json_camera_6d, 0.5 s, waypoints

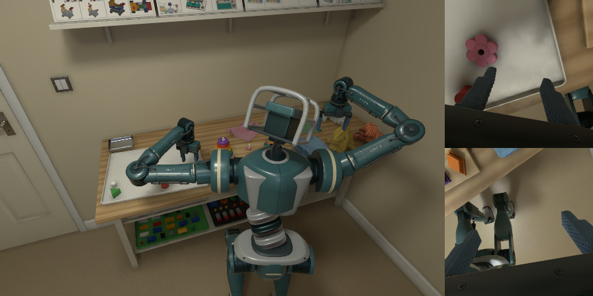R 509 -95 1177, 1 81 59, 100 0 -2, 110. L -164 65 1273, 2 81 59, 94 20 -29, 60. Base. Camera 909, -1 -81 -59
{"right": {"position": [0.509, -0.095, 1.177], "rotation": [0.015, -0.587, 0.809, 1.000, 0.000, -0.018], "gripper": 0.110}, "left": {"position": [-0.164, 0.065, 1.273], "rotation": [0.354, -0.555, 0.753, 0.935, 0.197, -0.295], "gripper": 0.060}, "base": [0.000, 0.000, 0.000]}

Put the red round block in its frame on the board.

{"right": {"position": [0.509, -0.095, 1.176], "rotation": [0.015, -0.588, 0.809, 1.000, -0.001, -0.019], "gripper": 0.110}, "left": {"position": [-0.284, 0.120, 1.231], "rotation": [0.584, -0.485, 0.651, 0.812, 0.337, -0.477], "gripper": 0.060}, "base": [0.000, 0.000, 0.000]}
